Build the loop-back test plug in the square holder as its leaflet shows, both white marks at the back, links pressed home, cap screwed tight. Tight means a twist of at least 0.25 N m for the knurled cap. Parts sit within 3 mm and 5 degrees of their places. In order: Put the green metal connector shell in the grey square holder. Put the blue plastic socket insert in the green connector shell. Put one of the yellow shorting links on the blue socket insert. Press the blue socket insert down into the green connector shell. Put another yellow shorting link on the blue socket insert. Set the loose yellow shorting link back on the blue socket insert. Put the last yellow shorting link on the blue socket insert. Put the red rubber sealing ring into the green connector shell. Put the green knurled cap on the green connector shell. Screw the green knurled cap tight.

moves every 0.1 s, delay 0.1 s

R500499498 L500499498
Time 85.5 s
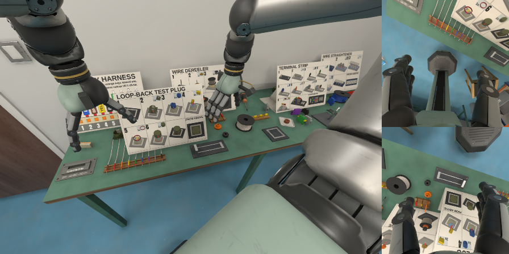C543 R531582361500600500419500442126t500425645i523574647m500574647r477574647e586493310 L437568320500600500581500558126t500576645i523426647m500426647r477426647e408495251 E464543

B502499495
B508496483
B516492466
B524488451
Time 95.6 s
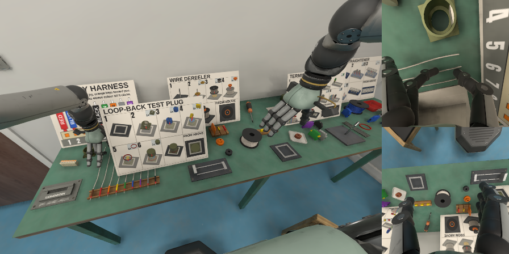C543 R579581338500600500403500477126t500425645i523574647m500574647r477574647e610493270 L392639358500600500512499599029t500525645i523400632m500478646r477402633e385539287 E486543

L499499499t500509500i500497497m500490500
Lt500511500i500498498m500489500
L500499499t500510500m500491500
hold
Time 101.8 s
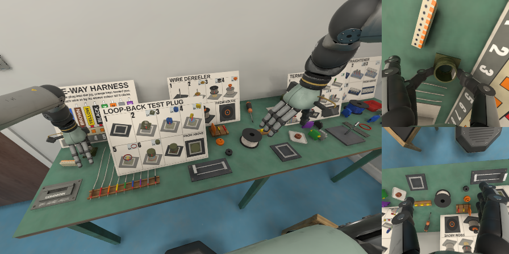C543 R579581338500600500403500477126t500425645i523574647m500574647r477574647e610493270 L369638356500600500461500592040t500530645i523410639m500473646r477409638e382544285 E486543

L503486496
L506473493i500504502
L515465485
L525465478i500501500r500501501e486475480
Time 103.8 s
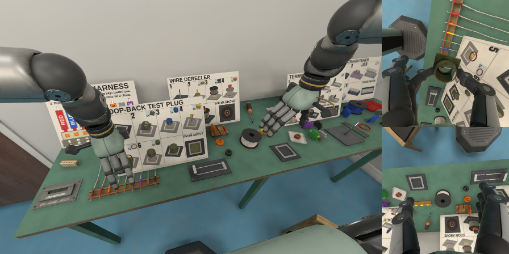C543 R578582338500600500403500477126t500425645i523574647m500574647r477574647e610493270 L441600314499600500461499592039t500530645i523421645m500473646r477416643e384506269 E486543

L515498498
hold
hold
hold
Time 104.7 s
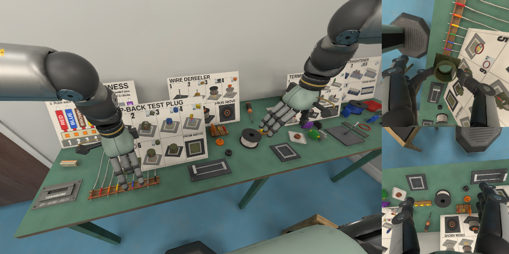C543 R579582338500600500403500477126t500425645i523574647m500574647r477574647e610493270 L446600314500600500461500592039t500530645i523421645m500473646r477416643e388505273 E486543

B505494472
B506491463
L501499499 B507489454
B508487446
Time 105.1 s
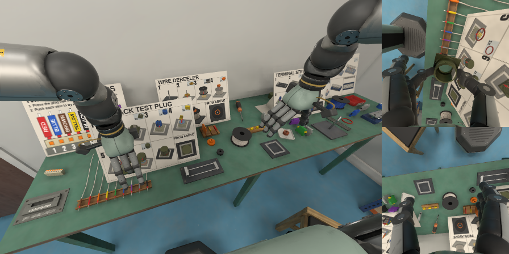C543 R579582338500600500403500477126t500425645i523574647m500574647r477574647e611493271 L446600314500600500461500592039t500530645i523421645m500473646r477416643e388506273 E486543

B508486439
B509485434
B510484428
B511482425
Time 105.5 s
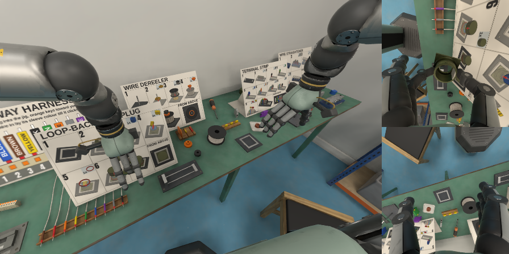C543 R579582338500600500403500477126t500425645i523574647m500574647r477574647e610493270 L446600314500600500461500592039t500530645i523421645m500473646r477416643e388505272 E486543

B511482422
B511481421
B511481419
B511481420
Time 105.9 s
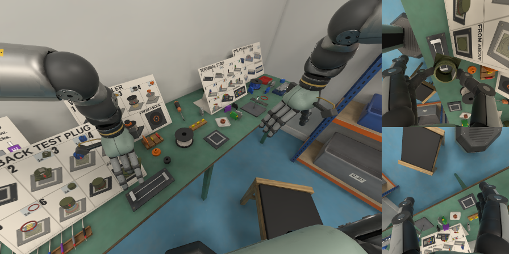C544 R579582338500600500403500477126t500425645i523574647m500574647r477574647e610493270 L446600314500600500461500592039t500530645i523421645m500473646r477416643e388505272 E486543

B510482423
B510483426
B510484430
B509485437
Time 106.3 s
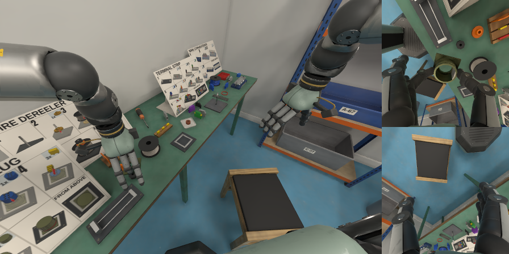C543 R579582338500600500403500477126t500425645i523574647m500574647r477574647e610493270 L446600314500600500461500592039t500530645i523421645m500473646r477416643e388505272 E486543

B508487443
B507489451
B506491459
B505492467
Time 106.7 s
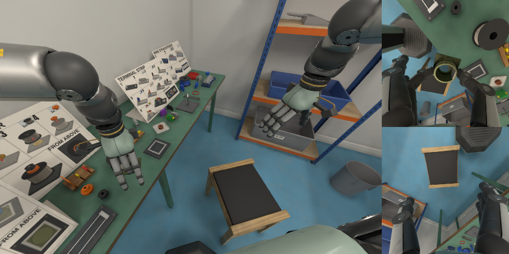C544 R578582338500600500403500477126t500425645i523574647m500574647r477574647e610493270 L446600314500600500461500592039t500529645i523421645m500473646r477416643e387505272 E486543

B504494476
B502497486
hold
hold
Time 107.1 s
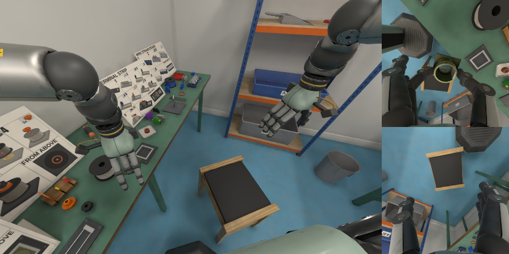C544 R578582338500600500403500477126t500425645i523574647m500574647r477574647e610493270 L446600314500600500461500592039t500529645i523421645m500473646r477416643e387505272 E486543

hold
hold
hold
hold
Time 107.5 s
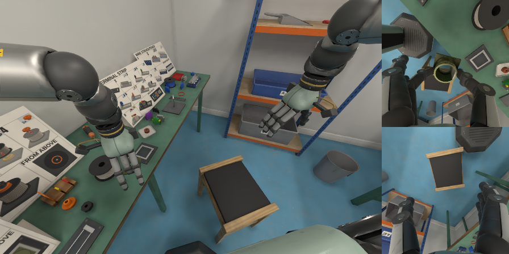C543 R579582338500600500403500477126t500425645i523574647m500574647r477574647e610493270 L446600314500600500461500592039t500529645i523421645m500473646r477416643e388505273 E486543

hold
hold
L496505509500493500500
L493512521500486500500
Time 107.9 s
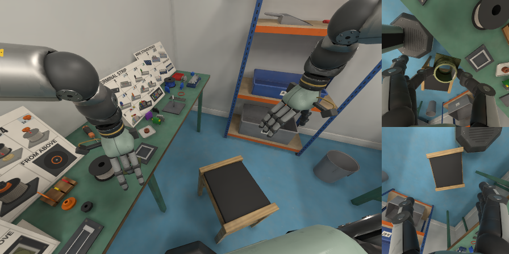C543 R579582338500600500403500477126t500425645i523574647m500574647r477574647e610493270 L446600314500600500460500592039t500529645i523421645m500473646r477416643e388505273 E486543

L491521534500477500500
L490527542500469499500
L489532544500464499500
L488533544500462500500e512527525
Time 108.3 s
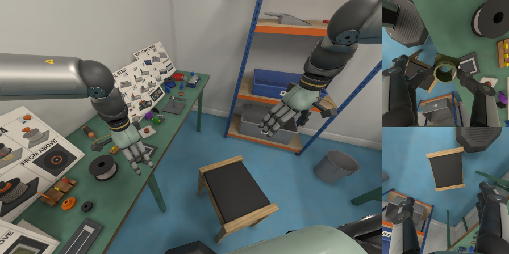C543 R578582338500600500403500477126t500425645i523574647m500574647r477574647e610493270 L442610330501600499428501569039t500529645i523421645m500473646r477416643e390513280 E486543

L487531543500463500500e515526524
L488528541501467500500e514526521
L490524534501476500500e513524517
L492520525501486500500e511519513
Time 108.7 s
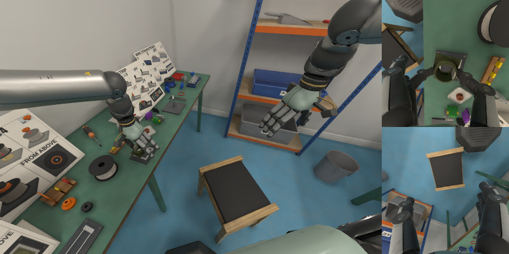C543 R579582338500600500403500477126t500425645i523574647m500574647r477574647e610493270 L437624348501600498403501525039t500529645i523421645m500473646r477416643e396525291 E486543

L495519514502493500500e506515509
L498517505
L499510500
L499503499
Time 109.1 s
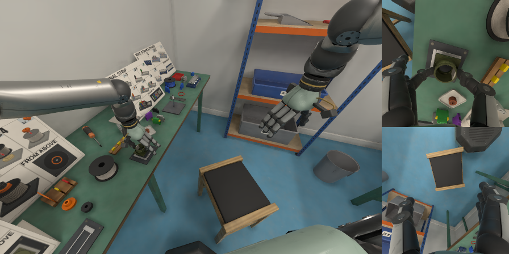C543 R579582338500600500403500477126t500425645i523574647m500574647r477574647e610494270 L436633354501600500401501516039t500529645i523421645m500473646r477416643e399532295 E486543

hold
hold
L502503501496500497500
L504507503492499494500
L503508502
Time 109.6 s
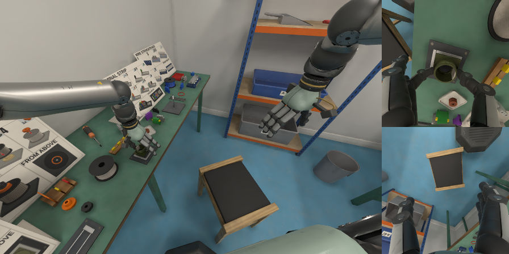C543 R579582338500600500403500477126t500425645i523574647m500574647r477574647e610494270 L436634355503600498401503516039t500529645i523421645m500473646r477416643e400533296 E486543

L501506500498500499500
L499502500
L498500501
L498500502
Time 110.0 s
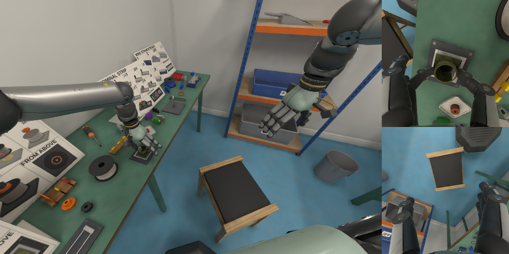C544 R578582338500600500403500477126t500425645i523574647m500574647r477574647e610494270 L437636355506599492401507515039t500529645i523421645m500473646r477416643e403536297 E486543

L499501502
L499501500503500501500
L500501498505500502500
L500501497506500502500
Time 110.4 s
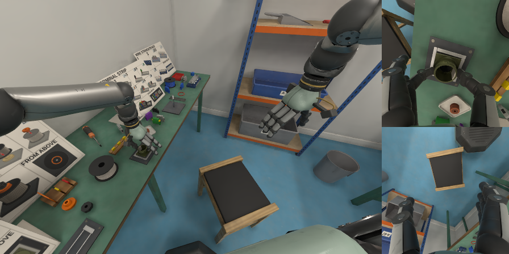C544 R578582338500600500403500477126t500425645i523574647m500574647r477574647e610494270 L437637357506600494401506515039t500529645i523421645m500473646r477416643e403536298 E486543

L501502496506500502500
L501503496
L501502497501500501500
hold
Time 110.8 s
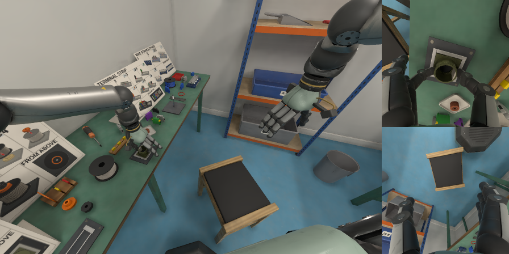C543 R579582338500600500403500477126t500425645i523574647m500574647r477574647e610494270 L437638356503600501401502515039t500530645i523421645m500473646r477416643e400536296 E486543

L500501498
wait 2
L500502498t500493499m500510498r500498499
Lt500501500m500501500r500499500
L500501497m500499500
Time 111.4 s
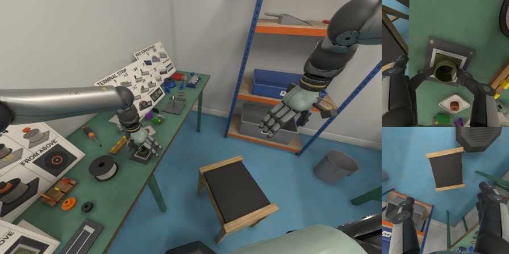C543 R579582338500600500403500477126t500425645i523574647m500574647r477574647e610494270 L437638356502600501401502515040t500530645i523421645m500472646r477415643e400536296 E486543

L499498497
L499486497500501499500t500500499m500499500r500501500
L499473495500505500500t500501500i500498499m500499500r500499500
L497465486500518500500t500505500i500494497m500495500r500497498
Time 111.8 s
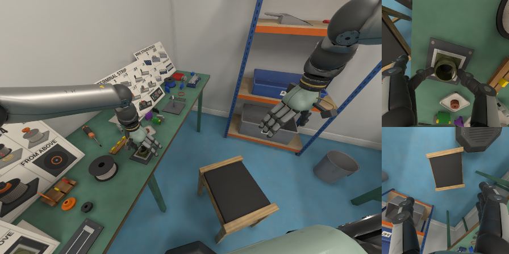C544 R579582338500600500403500477126t500425645i523574647m500574647r477574647e610494270 L437635355503600501401502517043t500532644i523421645m500471646r477416643e399535295 E486543

L496463477500532500500t500507500i500486492m500493500r500489493e492467483
L495464470500540501500t500506500i500486492r500489492
L496466466499543501500i500487491r500490493
L497468466499544501500i500489491r500495496
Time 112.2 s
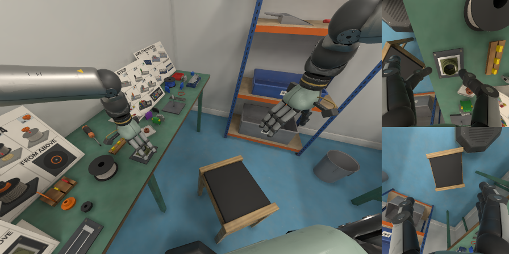C543 R578581338500600500403500477126t500425645i523574647m500574647r477574647e610493270 L436618345502600501422501562055t500537644i523408638m500465646r477406637e395521288 E486543

L497470467500544501500i500491493r500495496
L497470468500544500500e492472475
L498470469500543500500r500496497
L501470469500542500500r500496497
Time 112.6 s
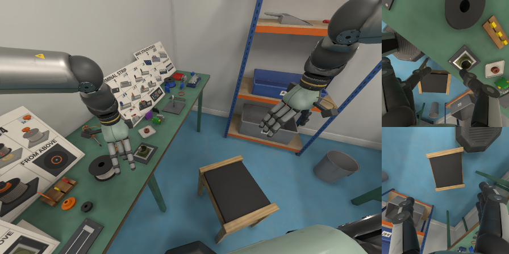C543 R579582338500600500403500477126t500425645i523574647m500574647r477574647e610494270 L435606331501600500477500597056t500538645i523398629m500464646r477403634e390509277 E486543

L504471469500539501500r500496496
L504477474500532501500r500496496
L503484481499524500500
L501492490499513500500
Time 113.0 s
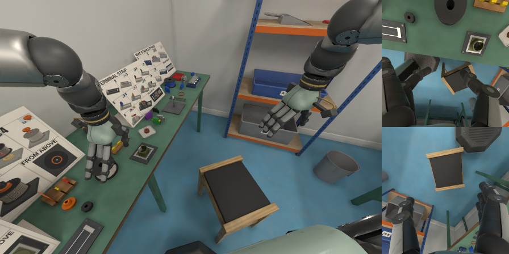C543 R578582338500600500403500477126t500425645i523574647m500574647r477574647e610494271 L436595320500600501530499595057t500538645i523398630m500464646r477401633e388500267 E486543

L500497497
hold
hold
hold
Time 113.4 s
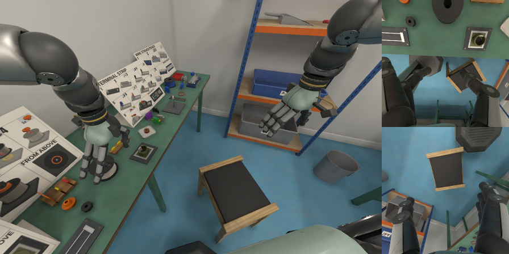C543 R578582338500600500403500477126t500425645i523574647m500574647r477574647e610493270 L436593318500600500537500593057t500538645i523398630m500464646r477401633e388498265 E486543

B498499502
B496496506
B493492510
B490489514
B486487519
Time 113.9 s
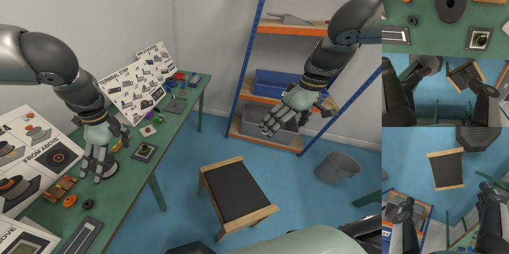C543 R579582338500600500403500477126t500425645i523574647m500574647r477574647e611493270 L437594318500600500537500593057t500538645i523398630m500464646r477401633e388498265 E486543

B484484523
B481480527
B479477531
B477475535
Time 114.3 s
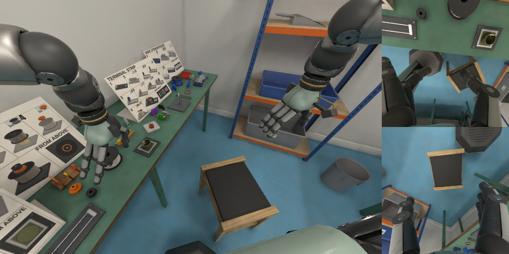C543 R579582338500600500403500477126t500425645i523574647m500574647r477574647e611493270 L437594318500600500537500593057t500538645i523398630m500464646r477401633e388498265 E486543

B474473538
B471470542
B469467546
B467464549
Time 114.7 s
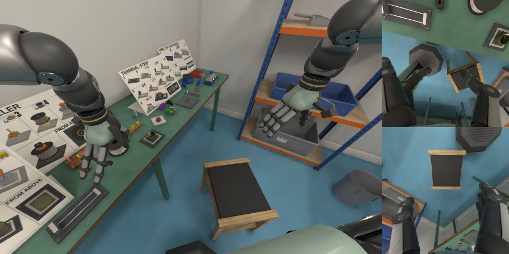C544 R579582338500600500403500477126t500425645i523574647m500574647r477574647e611493270 L437594318500600500537500593057t500538645i523398630m500464646r477401633e388498264 E486543

B464462552
B463459555
B461457558
B459454562
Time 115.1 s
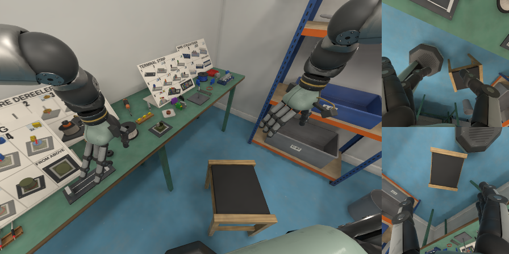C543 R579582338500600500403500477126t500425645i523574647m500574647r477574647e611493270 L437594318500600500537500593057t500538645i523398630m500464646r477401633e388499265 E486543

B458454563
B456451566
B456451567
B455449568
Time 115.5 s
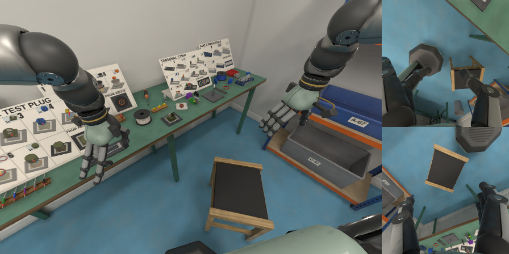C543 R579582338500600500403500477126t500425645i523574647m500574647r477574647e611493270 L437594318500600500537500593057t500538645i523398630m500464646r477401633e388499265 E486543

B454448570
B453446572
B451445574
B450445575
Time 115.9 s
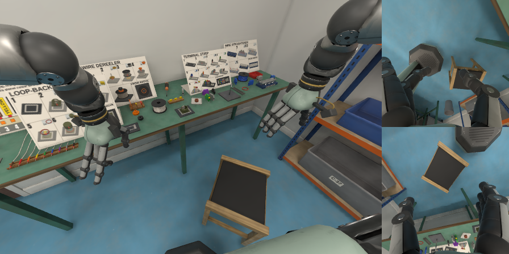C543 R579582338500600500403500477126t500425645i523574647m500574647r477574647e611493271 L437594318500600500537500593057t500538645i523398630m500464646r477401633e388499265 E486543

B451444575
B450443576
B450443576
B451444575
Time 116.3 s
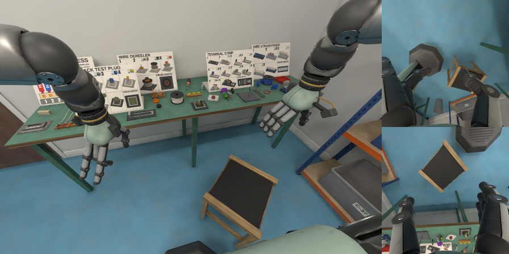C543 R579582338500600500403500477126t500425645i523574647m500574647r477574647e611493271 L437594318500600500537500593057t500538645i523398630m500464646r477401633e388499265 E486543

B451444575
B451445574
B451444575
B452445574
